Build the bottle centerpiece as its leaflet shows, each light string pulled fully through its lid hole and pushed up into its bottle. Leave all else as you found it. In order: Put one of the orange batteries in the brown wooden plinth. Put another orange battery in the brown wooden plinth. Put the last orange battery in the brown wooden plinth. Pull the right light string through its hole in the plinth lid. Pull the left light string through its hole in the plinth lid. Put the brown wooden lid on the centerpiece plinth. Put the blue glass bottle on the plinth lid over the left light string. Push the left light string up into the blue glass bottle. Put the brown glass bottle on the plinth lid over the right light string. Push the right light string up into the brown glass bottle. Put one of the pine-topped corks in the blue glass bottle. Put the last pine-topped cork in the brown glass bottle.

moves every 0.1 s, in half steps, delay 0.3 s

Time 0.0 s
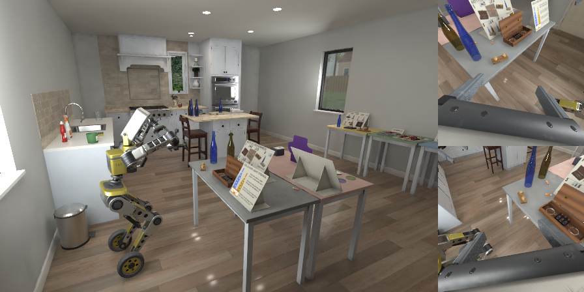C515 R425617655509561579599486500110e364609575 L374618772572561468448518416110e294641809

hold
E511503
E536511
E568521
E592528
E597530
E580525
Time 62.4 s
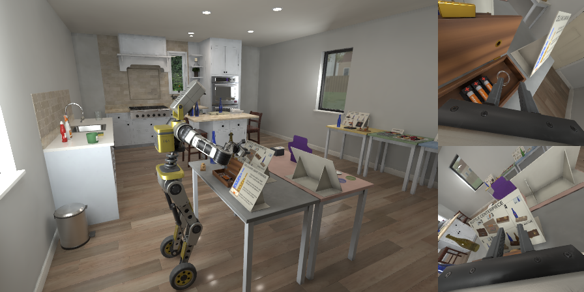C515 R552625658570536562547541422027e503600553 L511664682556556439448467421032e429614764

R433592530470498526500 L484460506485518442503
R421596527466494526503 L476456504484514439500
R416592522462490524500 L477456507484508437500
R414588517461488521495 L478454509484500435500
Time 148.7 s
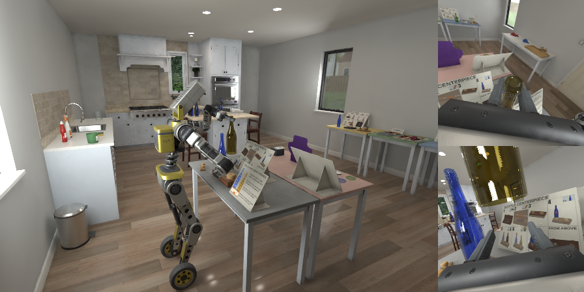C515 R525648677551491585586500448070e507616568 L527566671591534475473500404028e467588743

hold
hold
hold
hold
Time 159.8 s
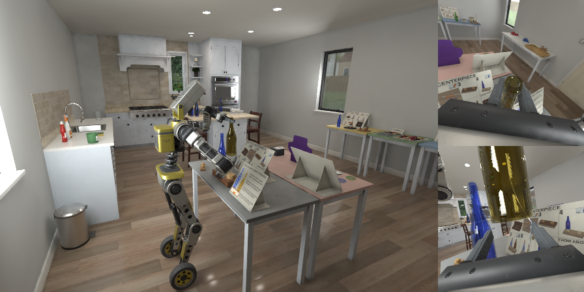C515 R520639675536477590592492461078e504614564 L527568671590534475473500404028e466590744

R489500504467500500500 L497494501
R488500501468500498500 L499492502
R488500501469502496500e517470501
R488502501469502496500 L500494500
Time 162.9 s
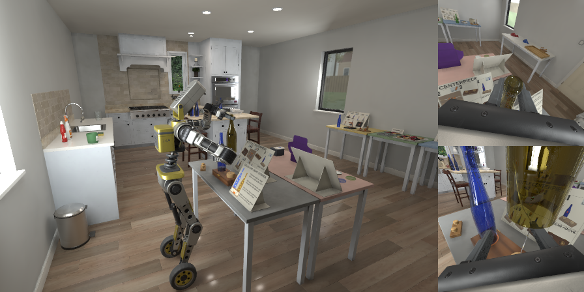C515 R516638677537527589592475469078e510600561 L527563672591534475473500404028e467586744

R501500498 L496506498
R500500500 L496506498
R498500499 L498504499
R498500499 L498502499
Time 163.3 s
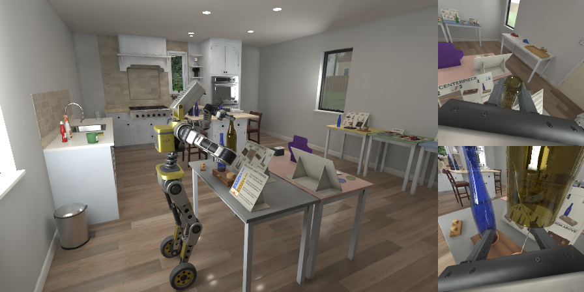C515 R516640676537527589592475469078e509601561 L527565672591534475473500404028e466587744

L498500499
L498500499
hold
hold
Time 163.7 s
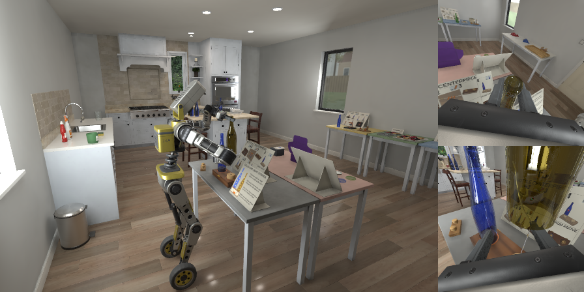C515 R516640677537526589592475469078e509602561 L527566672591534475473500404028e466588744

hold
R500500496498498495500
R500502491495494491500 L498496499
R501502489490492489500
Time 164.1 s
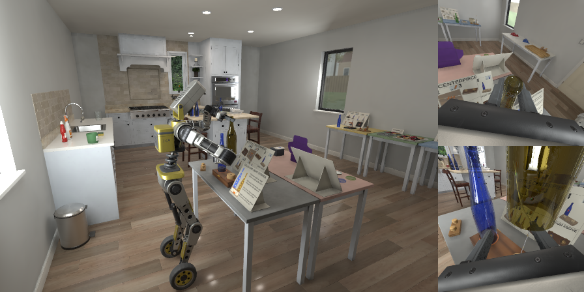C515 R516641677537526589592474469078e509602561 L527567672591534475473500404028e466588744

R500504487487490485500 L498494499
R501504485487490485500
R501504485487490485500 L498494499
R501504485487490485500
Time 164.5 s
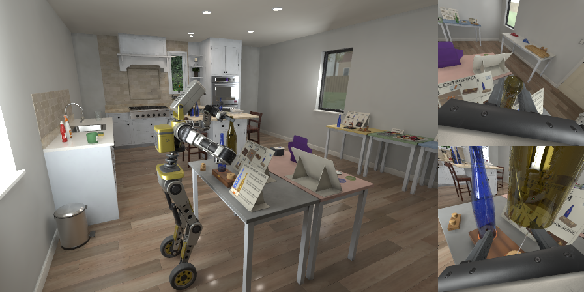C515 R516641675535529589591467475078e509600560 L527566672591534475473500404028e466588744

R502504486487490485500
R502502486487490485500
R502502486487488485500
R502502487490490489500
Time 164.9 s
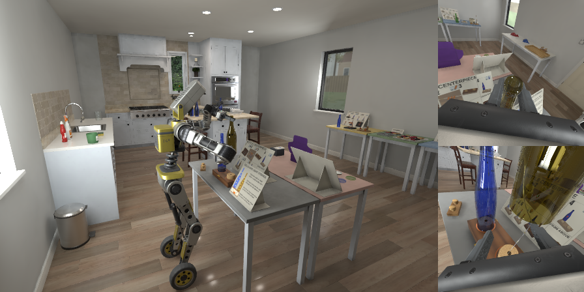C515 R516643671531536588588455488078e509595557 L527566672591534475473500404028e466588744

R502500490493494492500
hold
hold
hold
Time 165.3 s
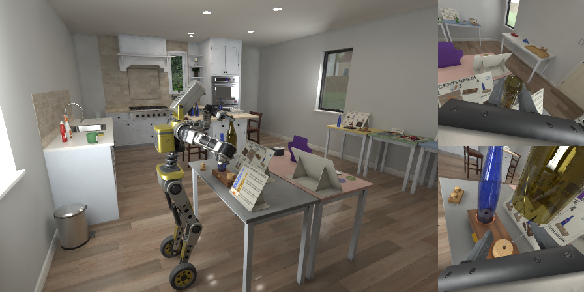C515 R517643669528540587585447497079e509591556 L527566672591534475473500404028e466588744

hold
R500502482
R498502462501500498505
R494504442
R492506434501502503500
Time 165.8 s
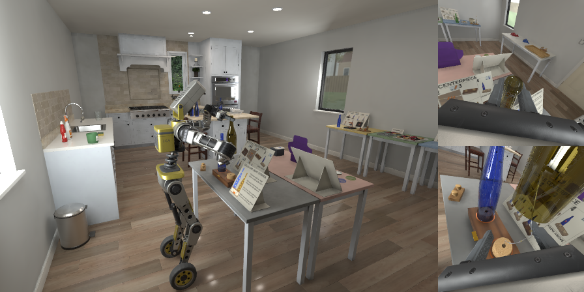C515 R517644668527541587584447498079e507590554 L527566672591534475473500404028e466588744

R494510442506504510500
R498516457511508519500
R501522474516512527500
R503520488519516534505
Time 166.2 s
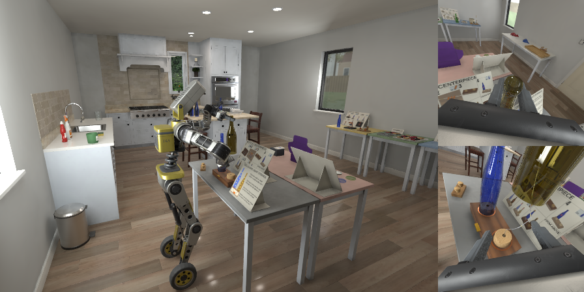C515 R515645656528540587585447497084e496589543 L527566672591534475473500404028e466588744

R502518492520516538500
R498518490519516540500
R492524485520516541497
R488526483520514538500
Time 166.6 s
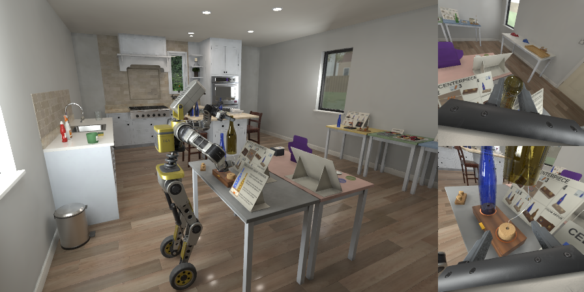C515 R515649651529535589592465484086e493591541 L527566672591534475473500404028e466588744

R492516489511508523500
R497504496505502509500
hold
hold
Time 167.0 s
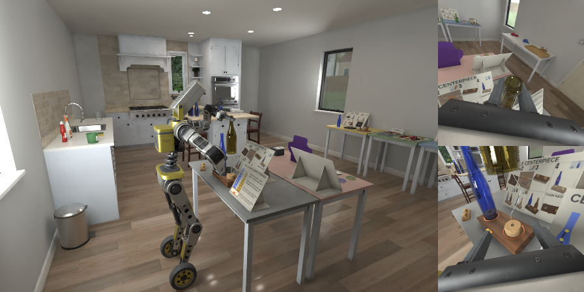C515 R514654648529530591596496471086e492593541 L527566672591534475473500404028e466588744

R500500500
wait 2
L503512495499500502500
L504524491
L503532488
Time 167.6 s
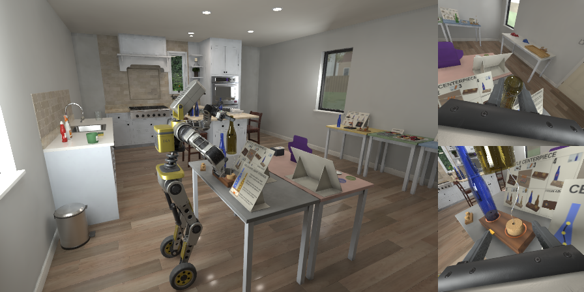C515 R514654647529529591595500470086e492593541 L527566672591534475473500404028e466588744

L502536492
L501544494
L501548498e489536504
L499554502e485542504
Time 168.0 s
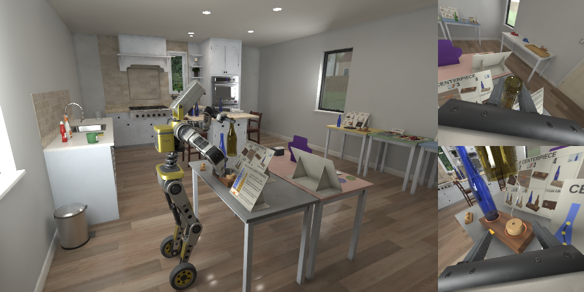C515 R514654647529529591595500470086e492593541 L528570670591534475473500404028e466590744

L496558505
L495562506
L495564506
L495562506
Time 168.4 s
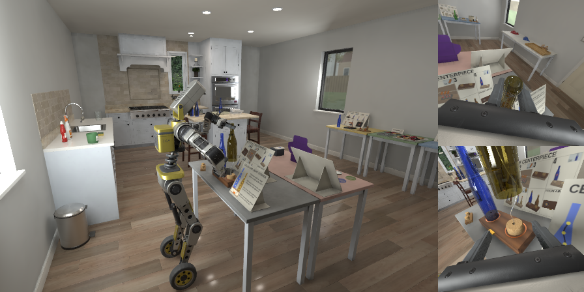C515 R514654647529529591595500470086e492593541 L528581669591534475473500404028e464598744

L496560505
L497558501
L498554499
L500534500
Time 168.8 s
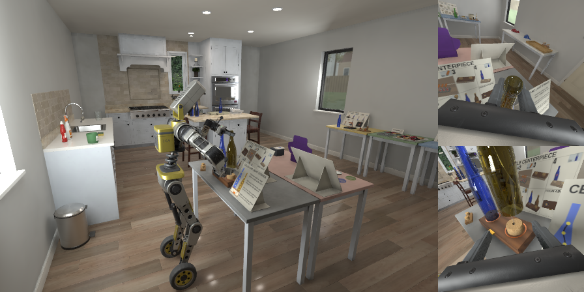C515 R514654647529529591595500470086e492593541 L527597671591534475473500404028e456609748

hold
hold
hold
hold
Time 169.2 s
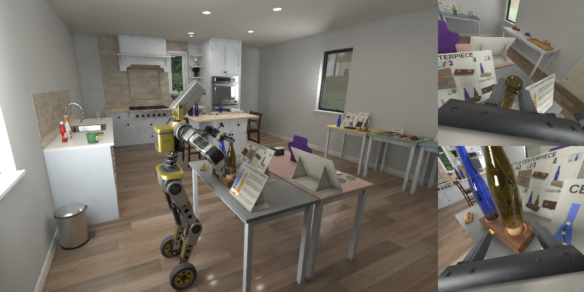C515 R514654647529529591595500470086e492593541 L527607671590534475473500404028e453613748

hold
L500496500
hold
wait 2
L499504502
